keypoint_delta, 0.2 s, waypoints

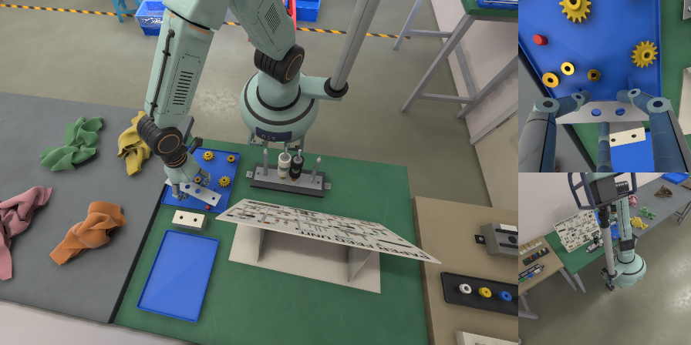R -224 663 320, 1 100 -1, 56 -2 -83, 48, tips 0 -30 146, 26 13 146, -32 17 147. Base. Camera 1484, -2 88 48, 100 3 0

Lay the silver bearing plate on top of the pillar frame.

R526472505508499486494500512t500501499i497502500m508496497 B500500500
